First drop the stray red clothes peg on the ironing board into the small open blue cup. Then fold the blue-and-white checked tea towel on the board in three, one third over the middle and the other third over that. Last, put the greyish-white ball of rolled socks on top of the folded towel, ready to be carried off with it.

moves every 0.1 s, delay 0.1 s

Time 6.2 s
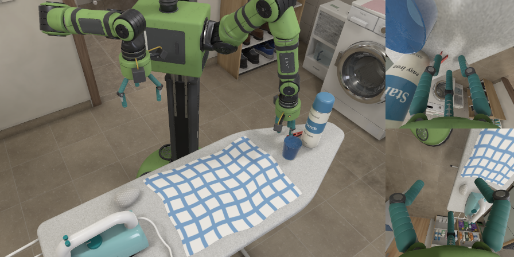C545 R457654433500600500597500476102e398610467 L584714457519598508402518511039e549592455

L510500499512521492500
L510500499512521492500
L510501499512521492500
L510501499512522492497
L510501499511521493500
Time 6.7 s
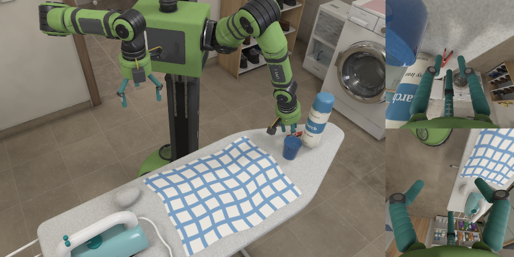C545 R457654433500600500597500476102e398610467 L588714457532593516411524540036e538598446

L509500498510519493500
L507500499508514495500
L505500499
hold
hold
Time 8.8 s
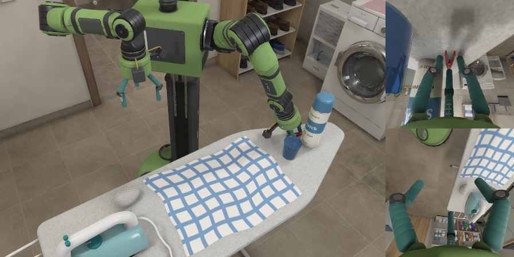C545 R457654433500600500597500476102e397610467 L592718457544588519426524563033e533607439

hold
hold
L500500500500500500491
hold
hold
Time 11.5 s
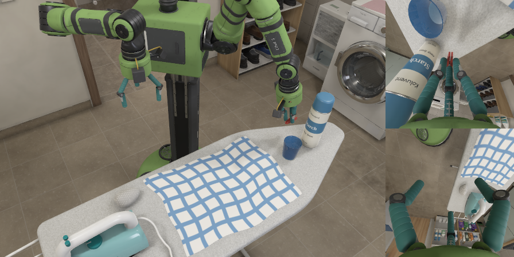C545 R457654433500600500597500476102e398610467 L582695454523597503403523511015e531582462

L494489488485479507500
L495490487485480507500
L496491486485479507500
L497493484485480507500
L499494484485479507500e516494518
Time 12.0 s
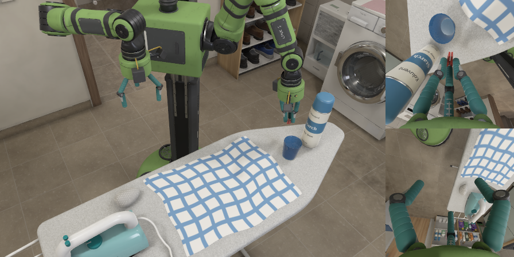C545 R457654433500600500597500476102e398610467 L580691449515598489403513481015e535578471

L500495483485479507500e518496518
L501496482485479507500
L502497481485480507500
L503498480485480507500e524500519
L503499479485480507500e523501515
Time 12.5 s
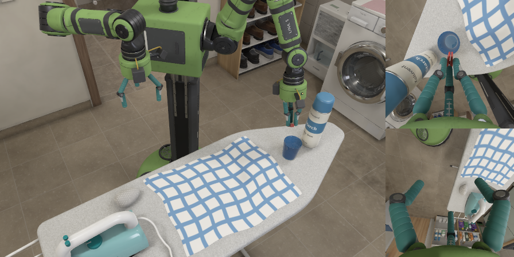C545 R457654433500600500597500476102e398610467 L580690442511596474411498454015e542576478

L504499480485480507500e518503509
L504499481486481506500e515503505
L504499484488483505500e512503502
L504499489492488504500e508502502
Le505501501
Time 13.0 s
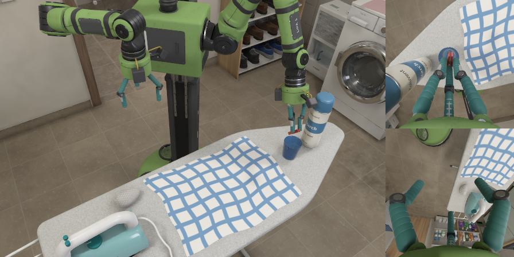C545 R457654432500600500597500476102e398610467 L581690435512591460426481435015e549577481

L501499497498497501500
hold
hold
L500500500
hold
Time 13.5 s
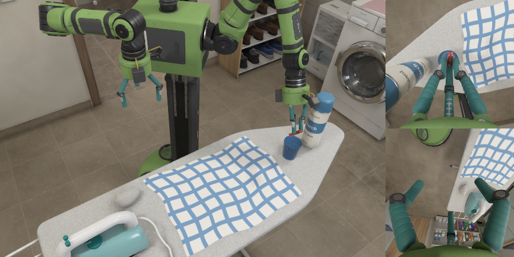C545 R457654433500600500597500476102e398610467 L582689434512590458429478433015e550577481

L500502500
L500509500e501505489
L500517499e498510474
L501523499e493515458
L502525498e490519453
L502519499e491516463
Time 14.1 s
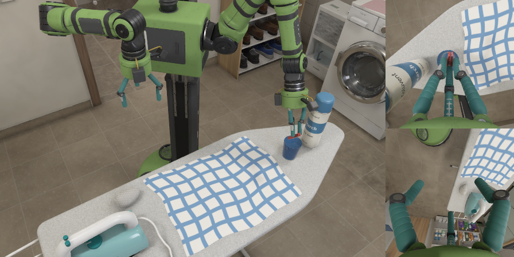C545 R457654433500600500597500476102e398610467 L582694434512590458429478433015e550579476

L501511500500500500524e494510478
Le497504491
hold
hold
hold
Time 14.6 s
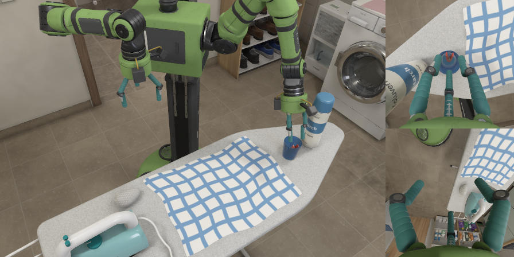C545 R457654433500600500597500476102e398610467 L582698434512590458429478433039e548583466

hold
L500485501e489492508
L500470501500501499503e471485511
L503455492501504494500e445487500
L506452478504509488500e427499482
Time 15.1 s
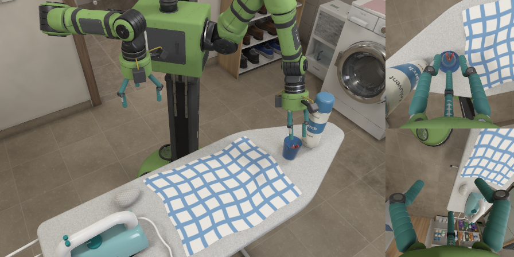C545 R457654432500600500597500476102e398610467 L582693434512590458429478433042e545581468

L512463455508516478500e426516464
R499501498500501499497 L517479434512523469500e436530454
R501505496501507497500 L521493418514527463500e450542449
R503509495503514495496 L523501410515530460500e461550449
R504513495504520493500 L523503407515531459500e469556450
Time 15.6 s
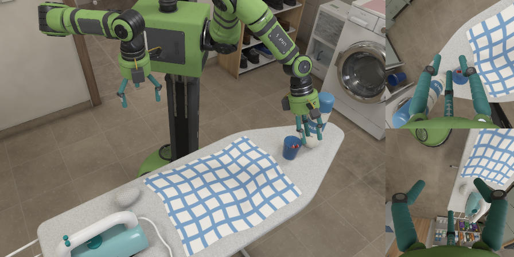C545 R457654432501600500596499473098e397610467 L588682415532587463413511452042e521586457

R503515494504523491497 L523503406515531458503
R503515493504525490500 L523502405514532458500
R503515493504525490500 L524503405514532458500
R503515493504525490500 L524502404514532458500
R504515494504525491495 L525502405514531458500
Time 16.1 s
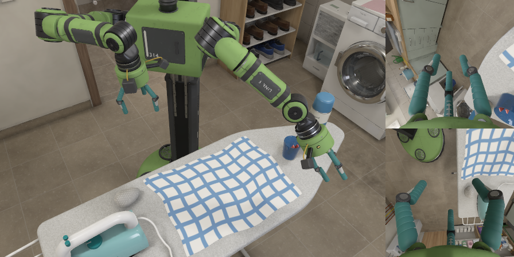C545 R458660430513599503583490445094e394614467 L597683380559570460422563495045e511609439

R503515494504525491500 L521499404514532457500
R503516494504525490500 L515498406515532456500
R503515493504525490500 L505495414516532455500
R504515493504525490496 L495493426518530454500
R503515493504525490500 L487492442520527453500
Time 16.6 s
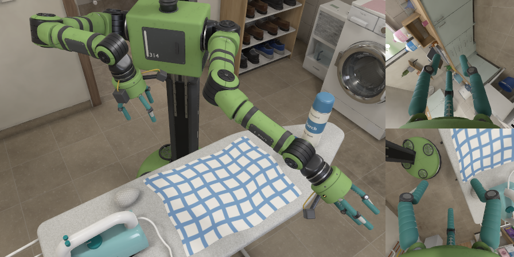C545 R459666427527596501559485421087e388618467 L603683345571542444473590533045e516643429

R503515493504525490497 L483491456522523451500
R502515493504525490500e487508505 L481491466522521450500
R503515493504525491500 L479489471522519449500
R503515492504525491500 L476489474522519449500
R503515492504524491495 L475488476523518449503
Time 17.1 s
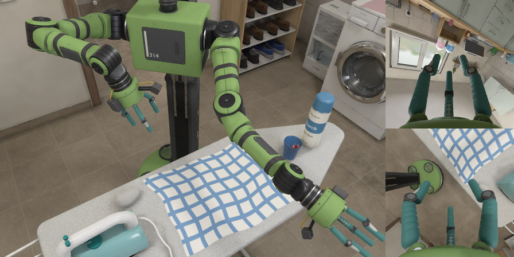C545 R461672425538592495528484405082e383622469 L597679329571514431540573556045e524664431

R503515493504524490500 L471488477523518450500
R502515493504525490500 L469487478523518450500
R502515493504525490500 L467488479522518450500
R502515492504525490495 L467488481522518450500
R503515492504525490500 L466491483522518450500
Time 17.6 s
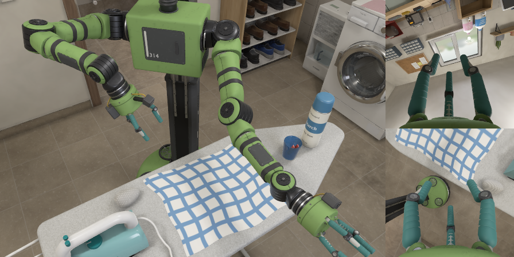C545 R462677422547587486494487401075e379625471 L586674321555494417583513554048e530673434

R503515492504525490500 L465492485523518450500
R502515492504525491500 L464494487523518450500
R502515492504525491496e497498503 L463496489522518450500
R502515492504525491500 L460498492519518449500
R503514492503525490497 L455500493515518448500
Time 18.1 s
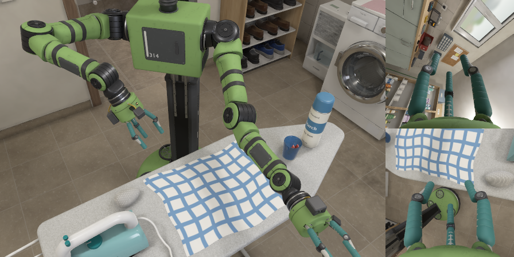C545 R462683418551582475462495408068e377627472 L572671315529493404578444528048e534677436

R502514492503525490500 L450504496511519447500
R502514493504525490500 L444508499509520447500
R501515492504525490500 L441514504507520447500
R502515493504525490495 L439519509507521447500e536502514
R502515492504525490500 L440522513506521446500e534498513
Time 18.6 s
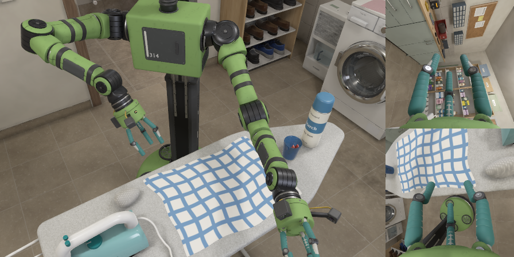C545 R463689415551577462434506425063e376626472 L553672314501496400526404504048e546681440

R502515493504525490500 L441523517506521446503e533494511
R502515492504525490500 L442524521507521447500e531490509
R502516493504525490496 L444525524509520447500e527488507
R501515492504525490500 L446526527514517448500
R501515492504525490497 L449525529519513448500
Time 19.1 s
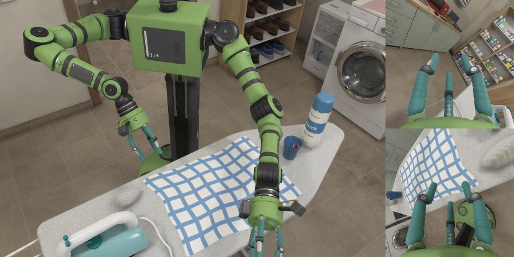C545 R464694413546573450415519450056e377631470 L531682321478514403457410497051e557679444

R501515492504525490500 L453524532523508449500
R501516493504525491500 L456524534525506449500
R502521492503523491500 L459524537525505449500
R503527491503520493500e511530492 L460524539526505449500
R503534489502514495500e512531493 L462524540526504448500
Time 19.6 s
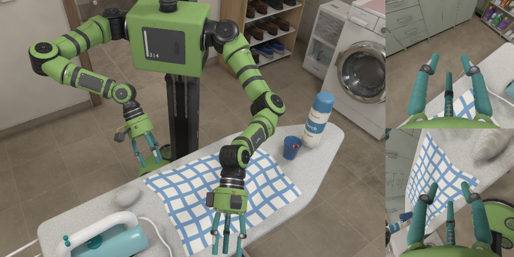C545 R465701410537571440407532480053e379643468 L514692333491553416410460485051e557674441

R504536490e512527494 L462525539525504449500
R503529493e509520496 L466529535524504452500
L472534528521503458500
R501507499 L481538518515502470500
L490540508
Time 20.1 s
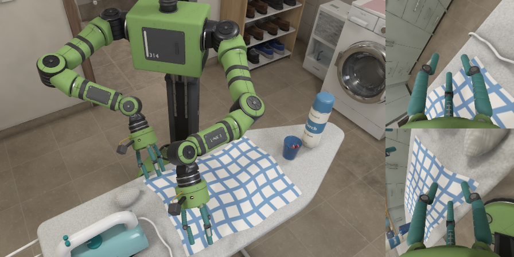C545 R466712407534571438407535489053e383652465 L501703347527571435404525487051e538668433

L497531502
hold
hold
hold
hold
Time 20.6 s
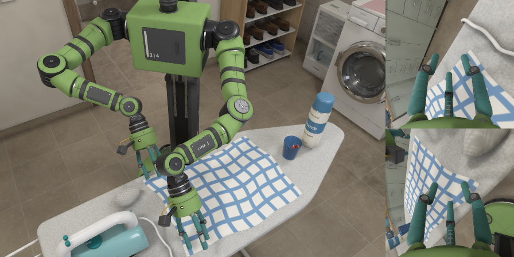C545 R466712407534571438407535489053e383653465 L500712348534571438407536489051e530670433

hold
R498506499 L497505499
R497511499 L494510499
R497517500 L494516499
R498517500 L495518499
R499513500 L498514500
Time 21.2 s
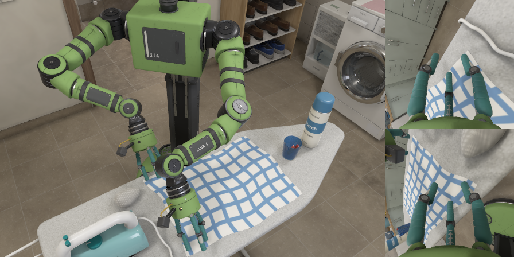C545 R465714406534571438407535489053e383654466 L499714347534571438407535489051e528671433

R500508500500500500491 L500509500500500500493
R500505501 L500506501
R499505502500500500483 L499507502501500500490
R498505502 L498506502501500500493
R497506502501500500490 L498506502501500500490
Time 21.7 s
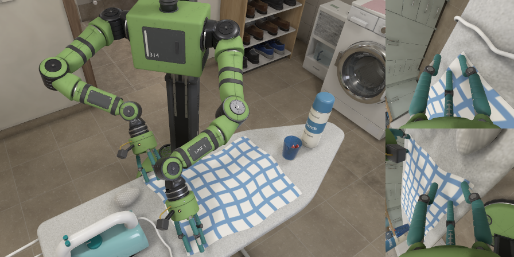C545 R465717407534570438407535489053e383657466 L498717348534570438407536489040e527672433

R497507503501500500490 L498506502
R499506502501500500490 L500506502500500500490
R499507502501500501490 L500506502
R499507502501500501490 L501506501501500500492
R498507501501500501490 L500506501501500499500
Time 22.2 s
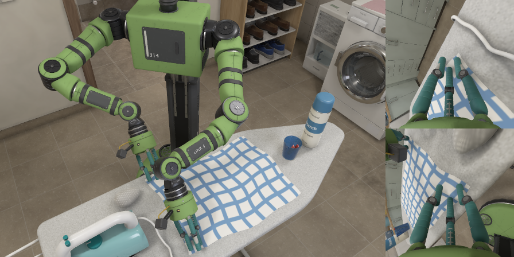C545 R464717408535570438407536489033e382658467 L497718349534570437407535489021e527673434

R497507501501501501490 L500507501501500499492
R497508500501501501490 L501508500501500499493
R498508500501501501491
R498508500501500501493
R498507500
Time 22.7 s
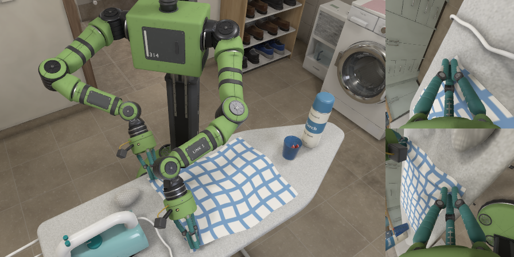C545 R464718408534570437407536489009e382658467 L497718349534570437407536489006e527673434

hold
hold
R498507500502501501500
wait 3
R497501499500497505500 L501502499499496505500
R497495498497493510500e503483495 L500496499497492509500
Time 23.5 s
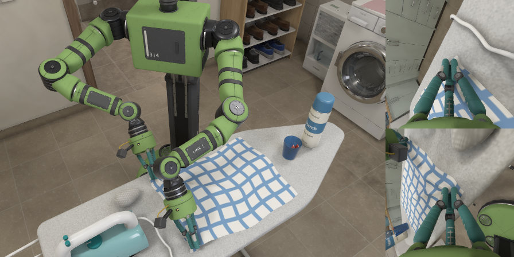C545 R464718408535569437407536488007e382659467 L497718349534570437407536489006e527673434

R496489498495489515500e504473493 L499489498494488514500
R496482497492486517500e505469493 L498483498492486516500
R495478498491485518500e504465494 L497477498490485518495
R496476498490484519500 L496475499490484518500
R496476499490484519500 L496475499490484519500
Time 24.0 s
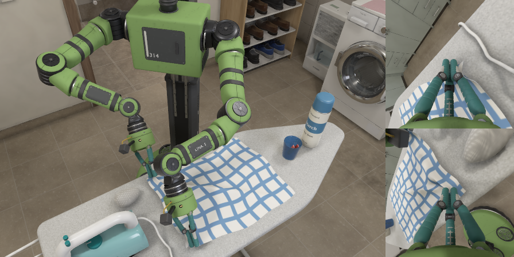C545 R463713407531570436405517472006e383651465 L496713349531571436405517473003e528673434

R497476498490484519500 L496476498490484519500
R496476497491484519500 L496476498489484518500
R497476497490484519500 L496476498489484518500
R496476497490484519500 L497476498490483518500
R497476497490484519500e505468502 L497476498490483518500
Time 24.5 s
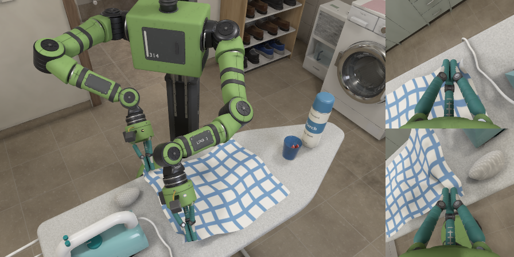C545 R462704407528569433413489452006e384638464 L494704348527569433412489453003e530673434

R496476497490484518500e507467503 L495474497489484519500
R497477498490484518500 L495477498489484519500
R498480498490484518500 L498480499490484518500
R499483499490484519500 L498483499490484519500
R501488500490484519500 L500487500490484518500
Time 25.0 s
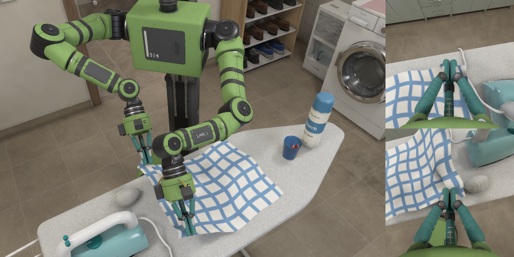C545 R460695406526566430431462439005e386627465 L493696348525567430430462439003e530673434

R502491500490484519500 L501492501490484519500
R503496501491485520500 L503496502491485520500
R504500501492486520500e519483497 L504501503492485520500
R506504503492486521500e524486495 L506505503492485521500
R507508503492486521500 L507508504492485521500
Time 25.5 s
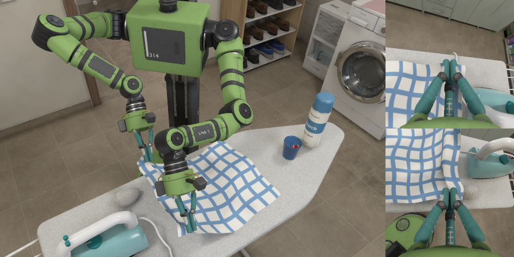C545 R461693406523564427456440433005e391620466 L494693348523564427456440433003e530676435

R508512505492486521495e521498492 L508511505492486521500
R509514505492486521500e518506491 L509514505492486520500
R510516505492486521500 L510516506492486520500
R511517505492486521500 L511518506492486520500
R512517504492486521500 L511518506491486521500
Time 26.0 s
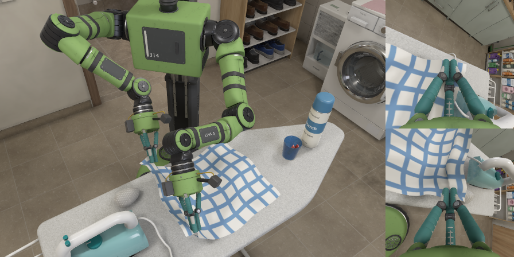C545 R465697408519562424488425435004e399618463 L497697350520562424487425435003e533683439

R513517506493485521500 L513517507492486521500
R516519508493486521500 L517520509493486521500
R521523511493487521500 L521523512493487521500
R525525513493488521500 L525526514494487521500
R528526514494488521500e543520490 L527527515494488521500
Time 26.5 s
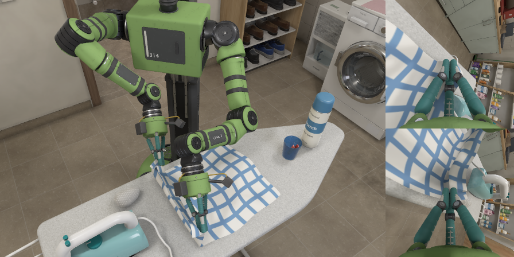C545 R470705411517560422521420443004e410620459 L503705354516560422520420443003e538691445

R529525516494487521500e534529490 L529525516494488521500
R529525517494488520500e526537490 L529525517495488520500
R527523515495489519500e522537492 L526522515495488518500
R523520513495490516500e520534495 L522520512496490516500
R516513509497493511500e512524497 L516514508497493511500
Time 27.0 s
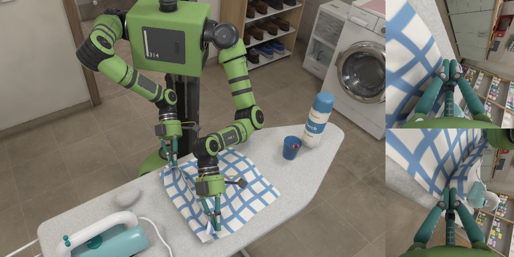C545 R481714416513558420549426454004e424630455 L513714360513558420549426454003e547700457

R509507505
hold
hold
hold
hold
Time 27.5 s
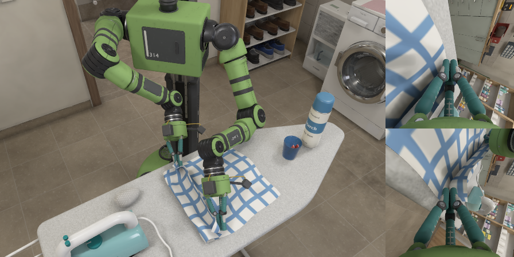C545 R484717418513557419557429459004e427636454 L516717361513558419556429458003e550703461

hold
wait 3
R505496503e500504500 L504496503
R510492505e497508499 L509492506
R516491508 L515491510
R520493509 L518493512
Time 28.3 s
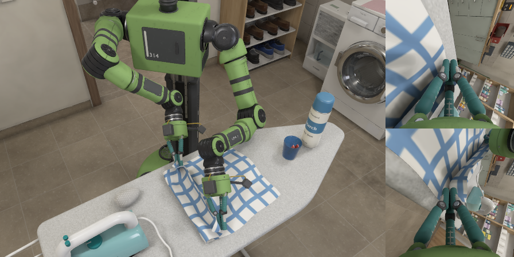C545 R485716419513558419557429458004e427637454 L517716362513558419556429458003e550703461

R520499509e512511500 L518499512
R518504509e511514500 L516504510
R512505506e507514500 L511505506
L506504503
R502502501
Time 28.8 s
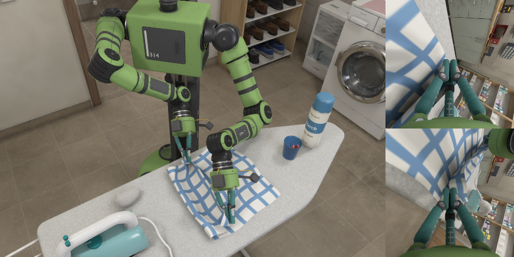C545 R492715422513558419557429458004e430641454 L523715366513558419556429458003e556702465

hold
hold
hold
hold
hold
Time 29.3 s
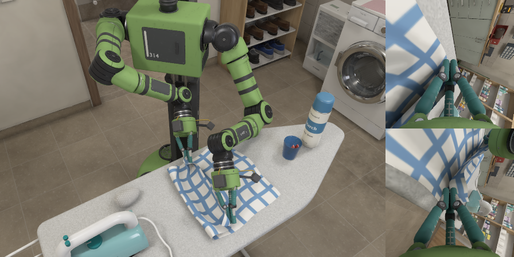C545 R492716422513557419557429458004e430642454 L524716366513558419556429458003e557703466

hold
hold
hold
hold
hold
